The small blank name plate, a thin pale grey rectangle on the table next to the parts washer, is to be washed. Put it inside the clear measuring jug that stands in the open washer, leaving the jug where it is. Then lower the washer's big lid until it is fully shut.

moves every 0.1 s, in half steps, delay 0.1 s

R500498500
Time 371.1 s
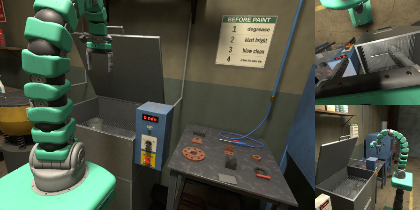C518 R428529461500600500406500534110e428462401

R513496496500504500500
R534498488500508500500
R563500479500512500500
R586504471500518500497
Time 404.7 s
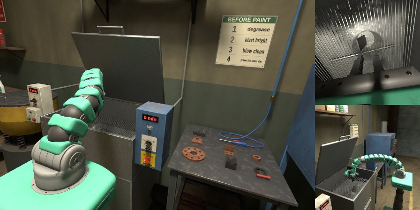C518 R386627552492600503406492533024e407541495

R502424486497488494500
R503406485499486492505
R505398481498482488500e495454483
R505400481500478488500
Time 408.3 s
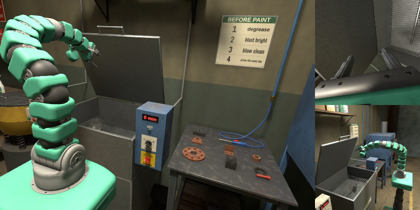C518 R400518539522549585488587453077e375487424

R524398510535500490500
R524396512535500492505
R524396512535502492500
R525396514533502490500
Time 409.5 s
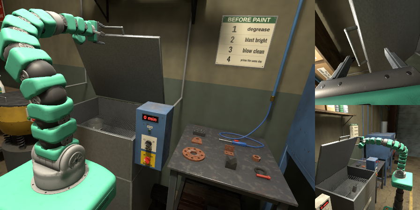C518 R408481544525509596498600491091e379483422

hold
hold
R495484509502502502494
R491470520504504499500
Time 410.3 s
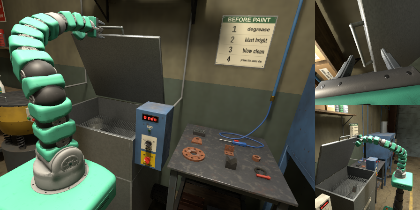C518 R406473552530506595498600494064e378487430

R498470547508502497491
R499478541e546500543
R500480535504498499493
R500488535e556504543
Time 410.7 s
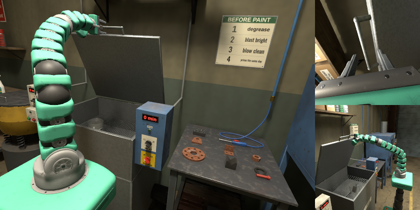C518 R406468561533502594500600498048e387489442

R500488533502498500496e559510544
R505488528502498500500
R505486526504498499500e536512540
R499490518
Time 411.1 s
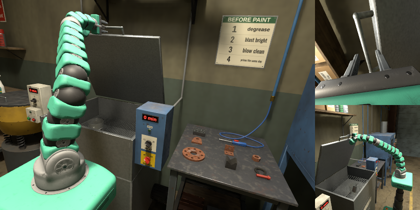C518 R407467568534501594499600499044e400491452

hold
hold
hold
R500496500500500500496
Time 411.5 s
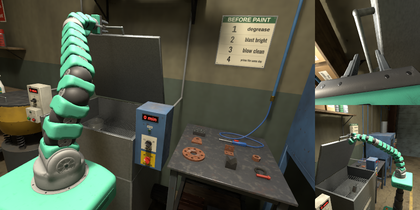C518 R407467570533500594500600500044e401492456

R506492511
R508488523500500500492
R515494538
R514492542
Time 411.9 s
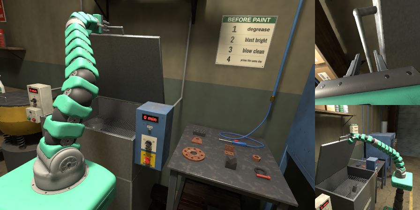C518 R408466574533501594499600499036e403493460

R514492544
R514496544502500500497
R510496533502500500507
R505496519
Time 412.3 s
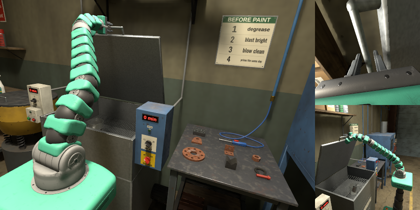C518 R412466584533501594499600499033e404497471

R503494506
hold
hold
R500496498500500498493
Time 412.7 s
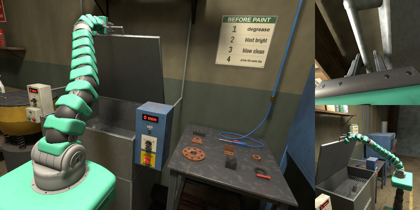C518 R412466585533500594499600500033e404498474

hold
hold
hold
R500496498500500502493
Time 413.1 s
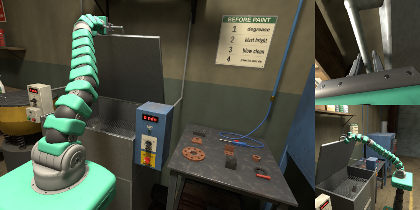C518 R412466585533500594500600499026e404498474

hold
R498496498502500500493
hold
R500496498500500500494
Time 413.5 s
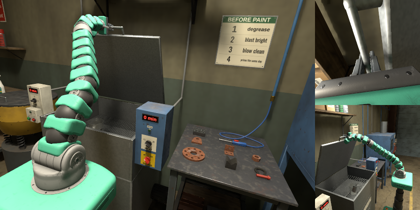C518 R412466585533500594500600500015e404499474

hold
R500496498498500500494
hold
hold
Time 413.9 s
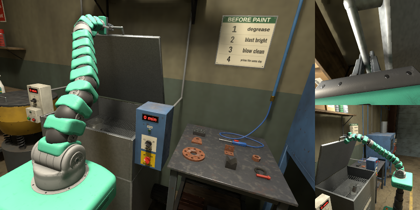C518 R412466585533500594500600500016e404499474

hold
hold
R496500489
R492504479496500501500
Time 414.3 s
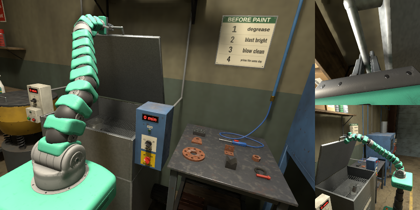C518 R412466585533500594500600500016e404498473

R488512466494500501500e502488467
R484518458492500503500
R483520458492500503500
R483520458490500502500
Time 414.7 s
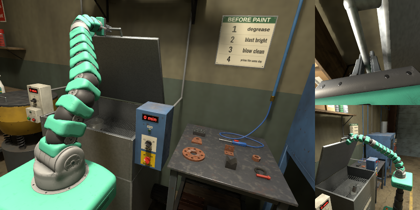C518 R410470578533504594498600497016e405496467

R485518460492500503500
R485520460492502503500e476484456
R486520464490502502500
R486522464490500502500
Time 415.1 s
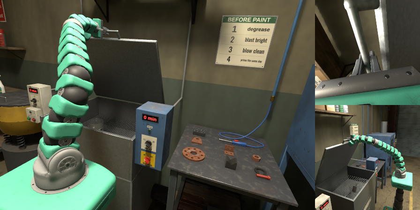C518 R407475571533509594497600492016e400492455

R483526458490500504500
R482530454490502502500
R482532454490502502500
R481536451489500504500
